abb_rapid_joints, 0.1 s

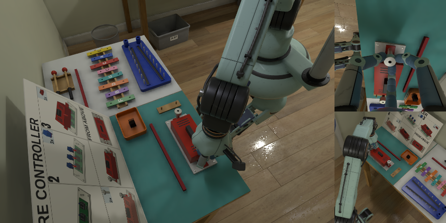R joints -41 30 89 -9 53 62, 395 355 866, 0 0 -100, 96 -28 0, 18, tips 0 -17 146, 12 12 145, -13 12 146. Torso joints 185. Camera 573 556 1420, -19 -56 -81, -94 33 -1
MoveAbsJ [-41.1,30.3,89.2,-8.9,52.6,62.4], vmax, fine, tool0;
g_MoveTo 18.4;
Set_thumb [0.0,-17.2,146.1];
Set_index [12.0,11.6,145.1];
Set_middle [-13.0,12.0,145.8];
Set_torso [184.5];

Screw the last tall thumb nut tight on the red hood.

MoveAbsJ [-41.1,30.2,89.4,-8.9,52.5,62.9], vmax, fine, tool0;
g_MoveTo 3.8;
Set_thumb [0.0,-7.2,142.1];
Set_index [6.1,6.6,142.3];
Set_middle [-5.0,3.0,141.8];
